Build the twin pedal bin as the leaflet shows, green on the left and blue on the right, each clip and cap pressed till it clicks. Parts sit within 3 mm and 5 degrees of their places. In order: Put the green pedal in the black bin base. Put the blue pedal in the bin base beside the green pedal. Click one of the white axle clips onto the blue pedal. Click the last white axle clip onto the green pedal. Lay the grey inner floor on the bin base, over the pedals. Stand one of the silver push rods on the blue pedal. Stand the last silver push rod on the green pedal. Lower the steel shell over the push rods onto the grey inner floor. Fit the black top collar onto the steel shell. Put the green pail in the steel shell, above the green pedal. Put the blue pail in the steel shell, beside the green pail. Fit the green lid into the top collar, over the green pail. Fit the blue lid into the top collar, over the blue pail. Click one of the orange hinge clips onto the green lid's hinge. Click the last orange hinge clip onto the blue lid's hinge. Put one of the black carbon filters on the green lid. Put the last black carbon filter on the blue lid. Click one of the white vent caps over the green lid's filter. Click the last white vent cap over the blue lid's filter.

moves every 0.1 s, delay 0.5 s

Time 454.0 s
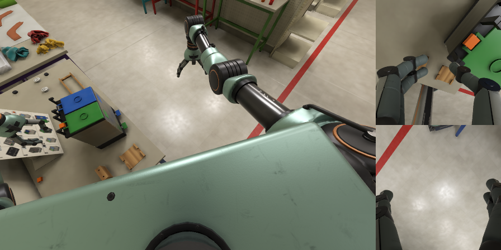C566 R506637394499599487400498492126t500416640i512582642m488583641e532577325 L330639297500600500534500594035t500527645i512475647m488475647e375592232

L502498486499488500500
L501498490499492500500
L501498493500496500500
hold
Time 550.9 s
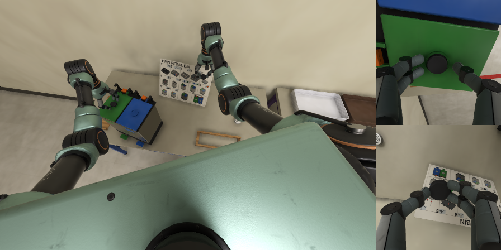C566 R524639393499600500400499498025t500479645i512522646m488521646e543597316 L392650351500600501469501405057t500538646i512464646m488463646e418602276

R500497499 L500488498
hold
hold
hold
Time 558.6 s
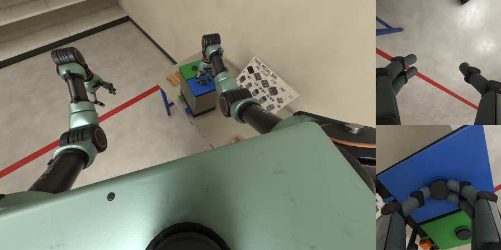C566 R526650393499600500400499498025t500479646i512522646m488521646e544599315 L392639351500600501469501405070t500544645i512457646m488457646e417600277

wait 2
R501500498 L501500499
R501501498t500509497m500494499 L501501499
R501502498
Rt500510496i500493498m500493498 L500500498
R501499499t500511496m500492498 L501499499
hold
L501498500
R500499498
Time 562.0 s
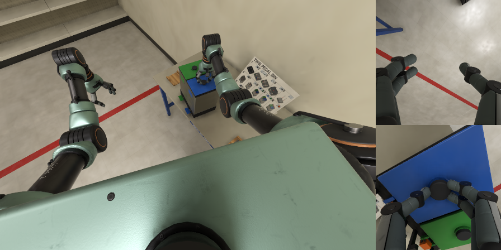C566 R526650393499600500400499498025t500479645i512522646m488522647e545599315 L392640351500600501469501405070t500544645i512457646m488457646e417600278

R501499499
hold
Rt500511496i500493498m500492498
R501499499t500509497i500495498m500494498
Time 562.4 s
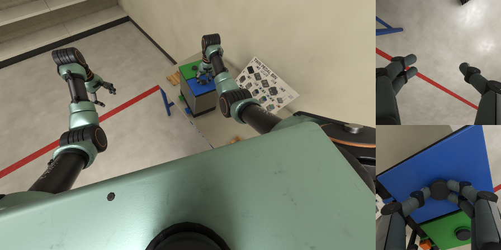C566 R526650393499600500400499498025t500479645i512521646m488521646e544599315 L392640351500600501469501405070t500544645i512457646m488457646e417600278

hold
R501499499
Ri500494499
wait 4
Rt500504499i500497499m500496499
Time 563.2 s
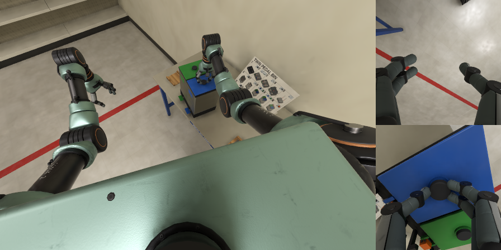C566 R526650393499600500400499498025t500479645i512522646m488522646e544599315 L392640351500600501469501405070t500544645i512457646m488457646e417600277

Rt500499500i500499500m500499500
Rt500499500i500502500m500502500
Rt500498500i500503500m500503500
Rt500497500i500504500m500504500
Rt500492500i500507500m500508500
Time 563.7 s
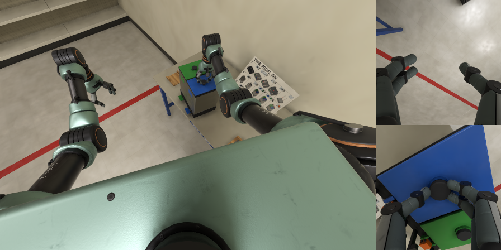C566 R526650393499600500400499498025t500479645i512522646m488522646e545599315 L392640351500600501469501405070t500544645i512457646m488457646e417600277

Rm500506500
Ri500503500
Rm500501500
hold
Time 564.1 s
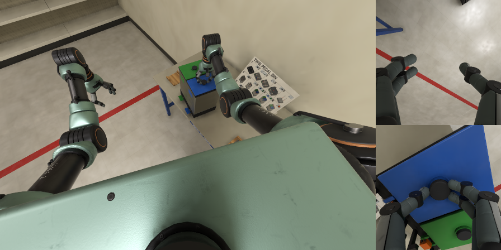C566 R526650393499600500400499498030t500477646i512524646m488524646e544599315 L392640351500600501469501405070t500544645i512457646m488457646e417600277

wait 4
R501494498t500491500i500509500m500508500
R501489498t500486500i500514500m500514500
R501482498
R501477498
R501475499i500503500
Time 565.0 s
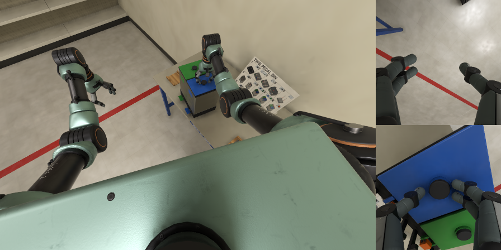C566 R526650393499600500400499498044t500469646i512530646m488530646e544599315 L392640351500600501469501405070t500544645i512457646m488457646e417600277

R501478499
R501484499
R500490498
R500494498
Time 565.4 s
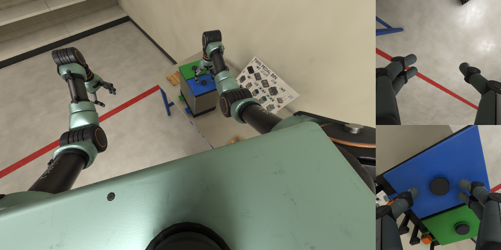C566 R526645393499600500400499498068t500457646i512542646m488542646e545599315 L392640351500600501469501405070t500544645i512457646m488457646e417600277

hold
hold
hold
R501498499 L500497498
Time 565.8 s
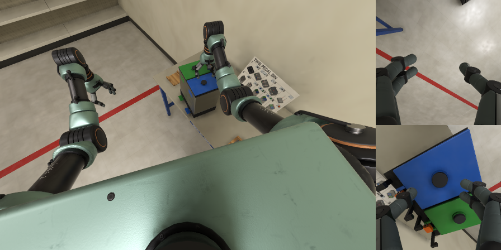C566 R526638393499600500400499498071t500455646i512543646m488544646e545597316 L392640351500600501469501405070t500544645i512457646m488457646e417600277

R500494499e499492502 L500493498e500492502
R500491498e499489501 L500491498e500489502
R500492498e499490501 L501492499e500490502
L501497498
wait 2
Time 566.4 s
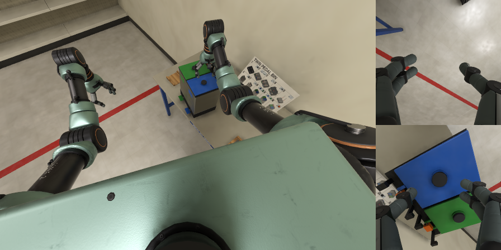C566 R526637393499600500400499498071t500455646i512543646m488544646e544596316 L392640351500600500469501405070t500544645i512457646m488457646e417599277

hold
B500500498
B501499492
B501498484
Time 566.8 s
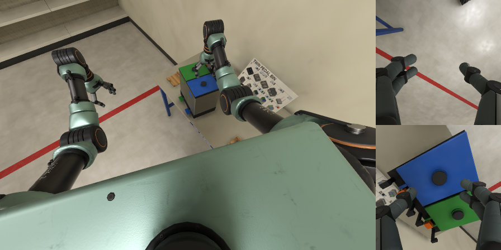C566 R526637393499600500400499498071t500455646i512544646m488544646e544597316 L392640351500600501469501405070t500544645i512457646m488457646e417600277

B502498475
B502497467
B503496458
B503495451
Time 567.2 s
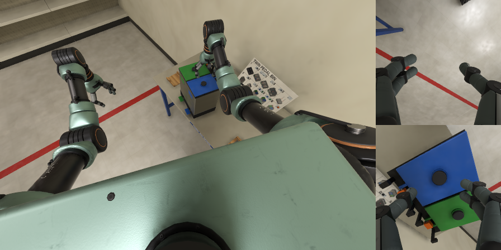C566 R526637393499600500400499498071t500455646i512544646m488544646e545597316 L392640351500600501469501405070t500544645i512457646m488457646e418600278

B504494444
B504494438
B504493431
B504493427
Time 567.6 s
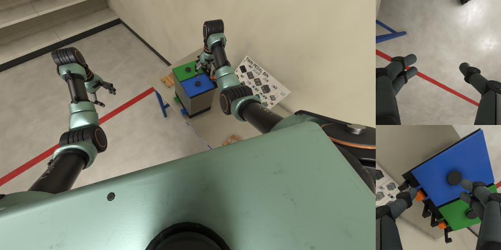C566 R526637393499600500400499498071t500455646i512544646m488544646e545597316 L392640351500600501469501405070t500544645i512457646m488457646e417600278

B505492424
B506492420
B506492416
B505492415
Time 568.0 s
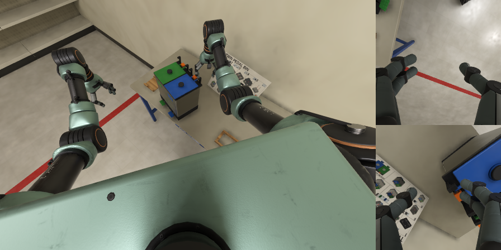C566 R526637393499600500400499498071t500455646i512544646m488544646e545597316 L392640351500600501469501405070t500544645i512457646m488457646e418600277

B505491414
B505491412
B506491412
B505491415
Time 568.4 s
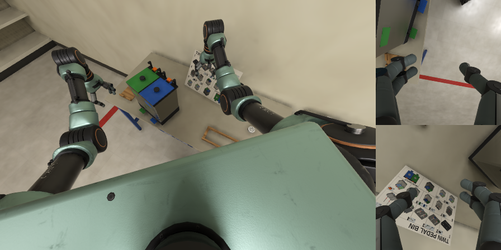C566 R526637393499600500400499498071t500455646i512544646m488544646e545597316 L392640351500600501469501405070t500544645i512457646m488457646e417600277

B505491417
B505492420
B505493423
R500498498 B505493428
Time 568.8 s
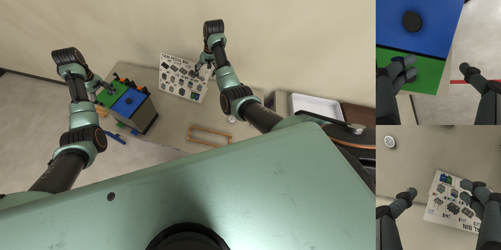C566 R526637393499600500400499498071t500455646i512544646m488544646e548597315 L392640351500600500469500405070t500544645i512457646m488457646e419600280

B504493433
B504494439
B503495445
B503496453
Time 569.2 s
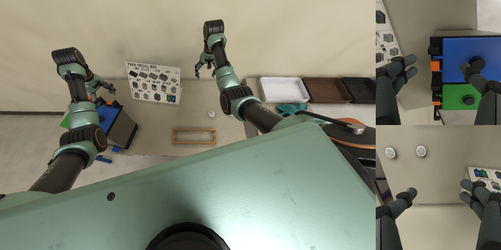C566 R526637393499600500400499498071t500455646i512544646m488544646e544597316 L392640351500600500469500405070t500544645i512457646m488457646e417600277

B503496461
B503497469
B502498478
B501499485
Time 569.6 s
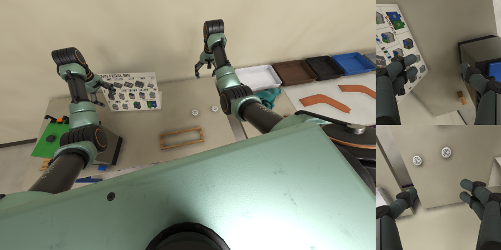C566 R526637393499600500400499498071t500455646i512544646m488544646e546597315 L392640351500600500469500405070t500544645i512457646m488457646e418600279

hold
hold
hold
hold
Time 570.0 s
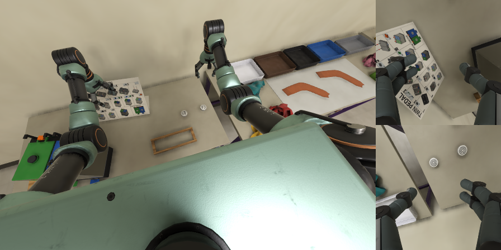C566 R526637393499600500400499498071t500455646i512544646m488544646e545597316 L392640351500600500469500405070t500544645i512457646m488457646e417600278

hold
hold
L501499499
R501502498e499501502 L501502498e500501502
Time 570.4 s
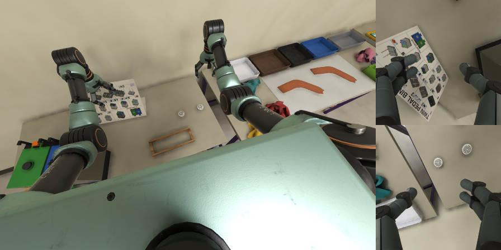C566 R526637393499600500400499498071t500455646i512544646m488544646e544597316 L392640351500600500469501405070t500544645i512457646m488457646e417600277

R500508498e499507502 L500508498e500507502
R500515498e499514502 L500515498e500514502
R500520499e499518502 L500520499e500518502
R501525499e499520501 L501525499e500520502
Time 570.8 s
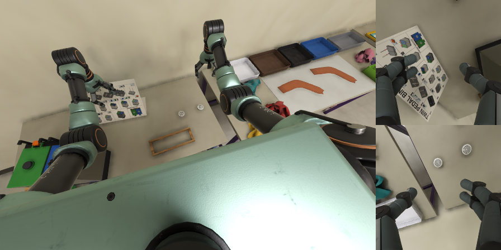C566 R526637393499600500400499498071t500455646i512544646m488544646e545597316 L392640351500600501469501405070t500544645i512457646m488457646e417600277

R501525499e499520501 L501525499e500520501
R501524498e499520501 L501524498e500520501
R500520498e499518502 L500519498e500519502
R500519498e499518502 L500519498e500518502
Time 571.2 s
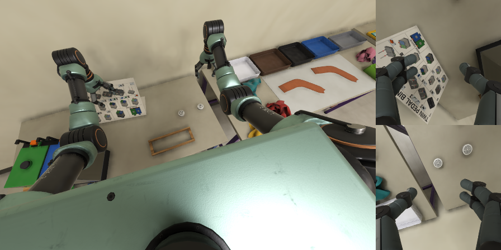C566 R526637393499600500400499498071t500455646i512544646m488544646e544597316 L392640351500600501469501405070t500544645i512457646m488457646e417600277

R500519498e499518502 L500520499e500518502
R501521499e499519502 L501521499e500519502
R501521499e499519502 L501520499e500519502
R501520499e499519502 L501519499e500519502
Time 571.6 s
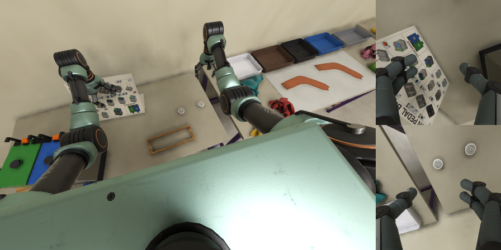C566 R526639393499600500400499498071t500455646i512544646m488544646e544597316 L392642351500600500469501405070t500544645i512457646m488457646e417600277

R500519498e499519502 L500520499e500519502
R500519498e499519502 L500520498e500519502
R500519498e499518502 L500519498e500518502
R501519499e499518502 L501519498e500519502
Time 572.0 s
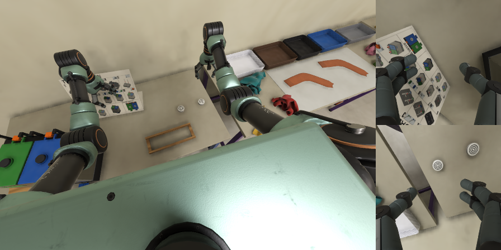C566 R526639393499600500400499498071t500455646i512544646m488544646e544597316 L392642351500600501469501405070t500544645i512457646m488457646e417600277

R501516499e499518503 L501516499e500518503
R501511499e499515503 L501511499e499515503
L500504499
hold
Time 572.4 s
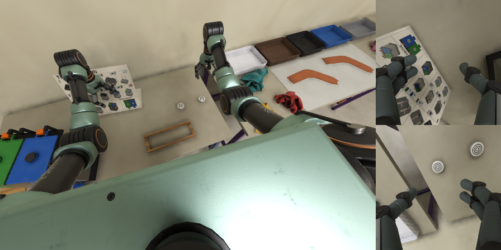C566 R526639393499600500400499498071t500455646i512544646m488544646e544597316 L392642351500600501469501405070t500544645i512457646m488457646e417600277

hold
R500500498
hold
R500501499
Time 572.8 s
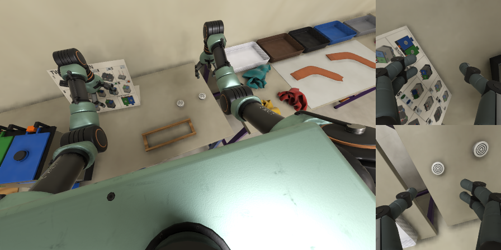C566 R526638393499600500400499498071t500455646i512544646m488544646e544597316 L392640351500600500469501405070t500544645i512457646m488457646e417600277

R500504499e499503502 L501504499e500503502
R500512498e499511502 L501512499e500511502
R501520498e499518501 L501521499e500518502
R501526499e500521501 L500526499e500521501
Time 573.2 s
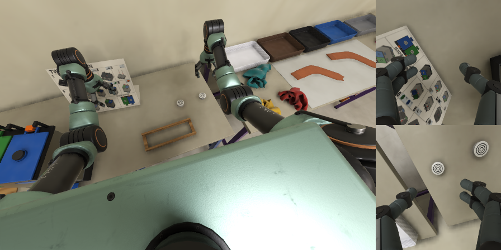C566 R526637393499600500400499498071t500455646i512544646m488544646e544597317 L392640351500600501469501405070t500544645i512457646m488457646e417600278

R500525499e500520501 L500525499e500521501
R500522499e499519501 L500522498e500520501
R500519498e499519502 L500519498e500519502
R501515498e499518502 L500514499e499518503
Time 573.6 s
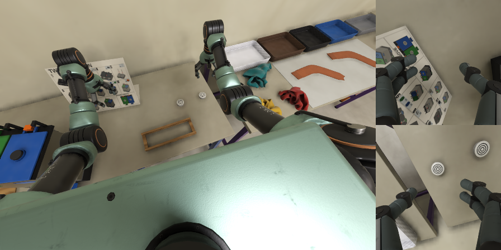C566 R526638393499600500400499498071t500455646i512544646m488544646e544598316 L392640351500600501469501405070t500544645i512457646m488457646e417601278

Re499512503 L501507499e499511503
hold
hold
hold
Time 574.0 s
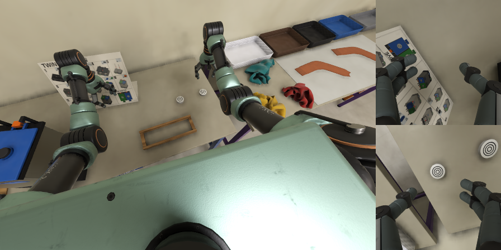C566 R526639393499600500400499498071t500455646i512544646m488544646e544598316 L392642351500600500469501405070t500544645i512457646m488457646e417601277

hold
R500507500
R499515501
R499525502
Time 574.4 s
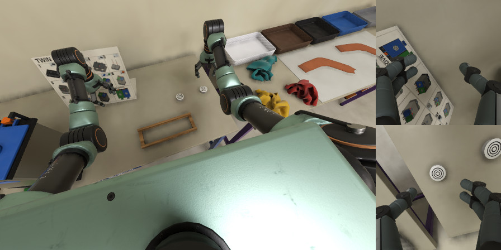C566 R526637393499600500400499498071t500455646i512544646m488544646e544597316 L392640351500600500469501405070t500544645i512457646m488457646e417600277

R499531503 L500499499
R499537503500500500500
R499538502
R500533500
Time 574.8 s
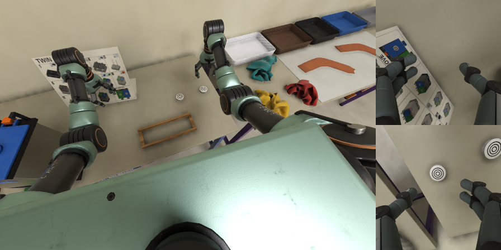C566 R526638393499600500400499498071t500455646i512544646m488544646e544597317 L392640351500600501469501405070t500544645i512457646m488457646e417600278

R501527499
R501519499
R500512498
R500506498
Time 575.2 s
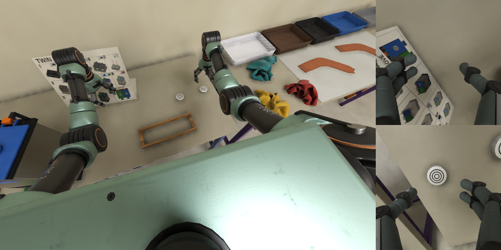C566 R526651395499600499400499498071t500455646i512544646m488544646e544597317 L392640351500600501469501405070t500544645i512457646m488457646e417600278

hold
hold
hold
R501500498
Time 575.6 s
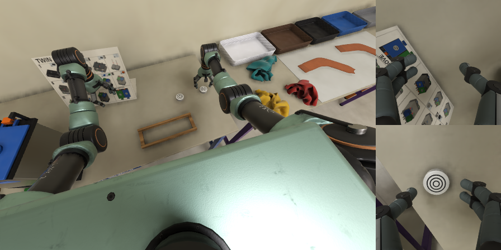C566 R526663395499600499400499498071t500455646i512544646m488544646e543596317 L392640351500600501469501405070t500544645i512457646m488457646e417600277

R501502498
R502503498
R503503499
R503503499
R502501499
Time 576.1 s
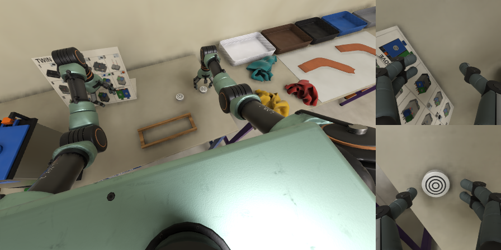C566 R526665395499600500400499498071t500455646i512544646m488544646e543595317 L392640351500600501469501405070t500544645i512457646m488457646e417600278

hold
R501499498
R501499498
hold
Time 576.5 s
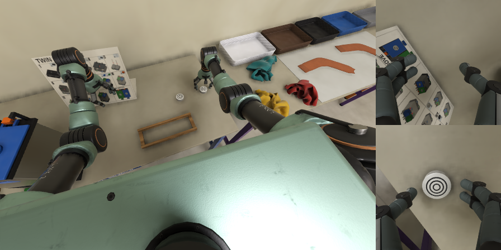C566 R526666395499600500400499498071t500455646i512544646m488544646e543595317 L392640351500600501469501405070t500544645i512457646m488457646e417600278

hold
hold
R500499498 L501500499
R500501498 L501501499
R500502498e499502501 L500503499e500502502
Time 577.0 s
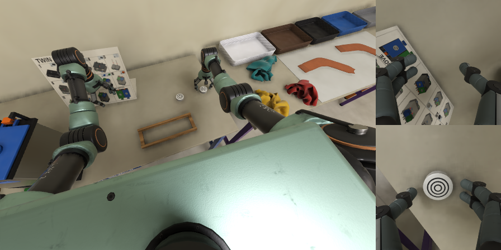C566 R527667395499600500400499498071t500455646i512544646m488544646e544595318 L392640351500600501469501405070t500544645i512457646m488457646e417600278

R501502499e500504501 L500503498e499503502
R501503498e500504501 L500503498e500503502
R501502498e499501502 L500502499e500502502
R500502498e499500502 L500503499
R500501498
R500500498 L501500499
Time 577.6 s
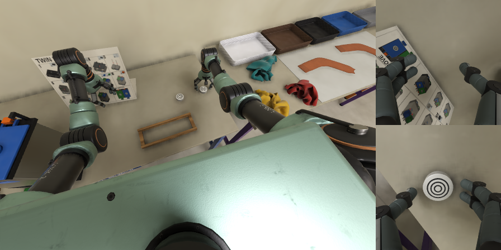C566 R527667395499600500400499498071t500455646i512544646m488544646e544595318 L392640351500600501469501405070t500544645i512457646m488457646e417600278

R501500498
hold
hold
hold
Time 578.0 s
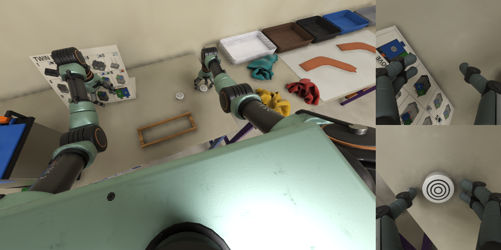C566 R527667395499600500400499498071t500455646i512544646m488544646e544595318 L392640351500600501469501405070t500544645i512457646m488457646e417600278

hold
R501498498
hold
R501499497
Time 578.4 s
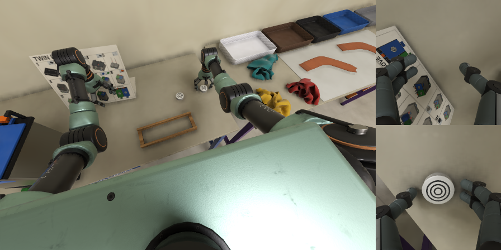C566 R527667395499600500400499498071t500455646i512544646m488544646e544595318 L392640351500600501469501405070t500544645i512457646m488457646e417600278

R501499497
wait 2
Rt500504500i500496500m500496500
Rt500505500i500495500m500495500
Rt500505500i500495500m500495500
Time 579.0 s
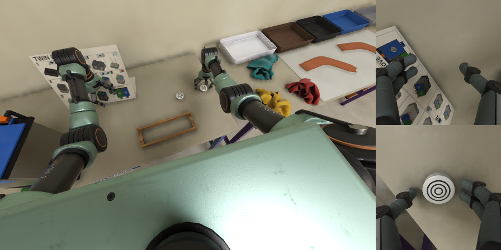C566 R527667395499600500400499498071t500455646i512544646m488544646e544595317 L392640351500600501469501405070t500544645i512457646m488457646e417600278

Rt500505500i500495500m500495500
Rt500505500i500495500m500495500
Rt500505500i500495500m500495500
Rt500505500i500495500m500495500
Rt500505500i500495500m500495500
Rt500505500i500495500m500495500
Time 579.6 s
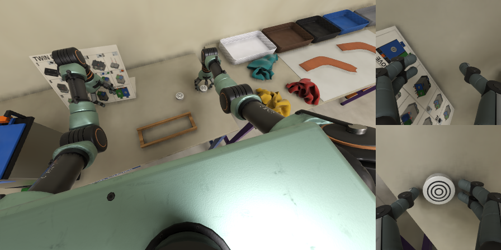C566 R527667395499600500400499498062t500460646i512539646m488539646e544596317 L392640351500600501469501405070t500544645i512457646m488457646e417600278

Rt500502500i500499500m500495500
Rt500500499m500495500
Rt500506498i500496499m500497499
Rt500515496i500490498m500492498
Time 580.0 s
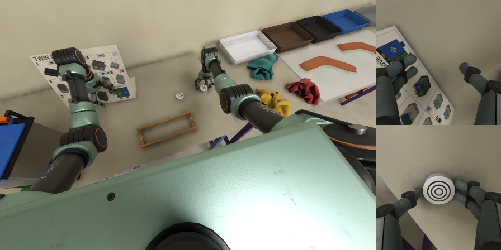C566 R527667395499600500400499498052t500465646i512534646m488534646e544596317 L392640351500600501469501405070t500544645i512457646m488457646e417600278

Rt500523493i500484496m500486496
Rt500523493i500483496m500484496
Ri500482496m500483496
Rt500521494
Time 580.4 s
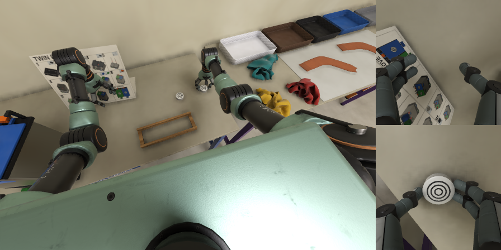C566 R527667395499600500400499498046t500467645i512532647m488530647e544596317 L392640351500600501469501405070t500544645i512457646m488457646e417600278

hold
R501494498
R500489498
R500482498
R500476498
R501472498
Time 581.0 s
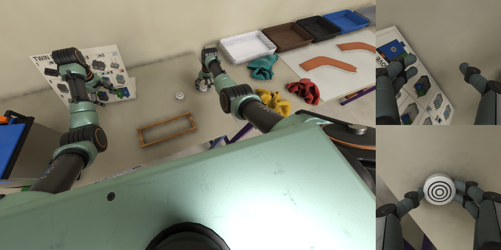C566 R527667395499600500400499498043t500471645i512531646m488530646e544596317 L392640351500600501469501405070t500544645i512457646m488457646e417600278

R502473498
R501473498 L500499499
R500472499
R500471499
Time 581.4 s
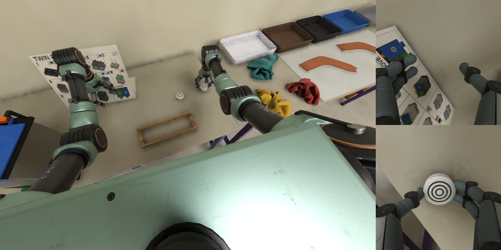C566 R527662395499600500400499498043t500471645i512531646m488530646e544597316 L392640351500600501469501405070t500544645i512457646m488457646e417600277

R501472499
R500475498
R499479498
R499485499
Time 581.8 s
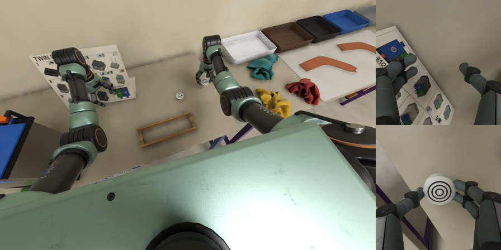C566 R527651395499600500400499498043t500471645i512531646m488530646e545598316 L392640351500600501469501405070t500544645i512457646m488457646e417600278

R500489500
hold
hold
R501499498
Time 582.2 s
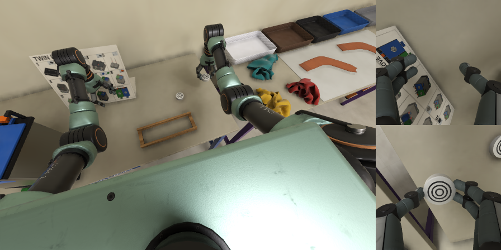C566 R527641394499600500400499498043t500471645i512531646m488530646e545596317 L392640351500600501469501405070t500544645i512457646m488457646e417600278

hold
hold
B499502495
B498506486
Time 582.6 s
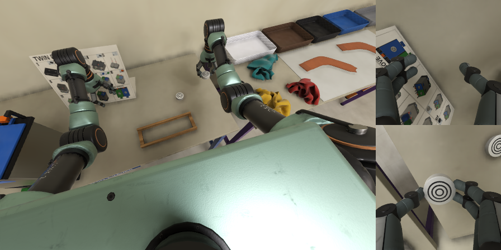C566 R527637395499600500400499498043t500471645i512531646m488530646e545595318 L392640351500600501469501405070t500544645i512457646m488457646e417600278

B496511476
B495516467
B494520457
B493524449
B492528441
B491532433
